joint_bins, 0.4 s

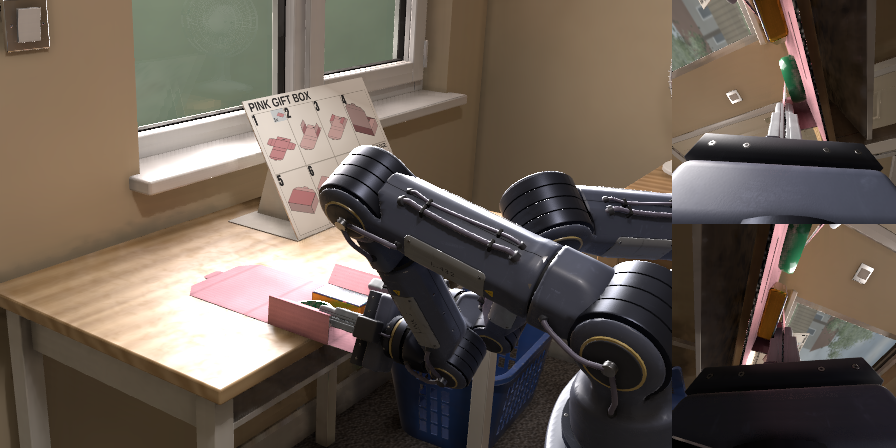R joints -63 98 -49 115 43 -67 -81, 558 -68 41, 100 0 0, 0 43 90, 1. L joints -1 75 12 114 5 -100 -146, 559 68 40, 100 1 0, 0 43 -90, 1. Torso joints 428. Base. Camera -176 1061 609, 56 -76 -32, -80 -60 3

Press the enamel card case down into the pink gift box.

125 131 124 128 128 132 116 0 129 126 129 129 128 130 111 0 126 128 128 128
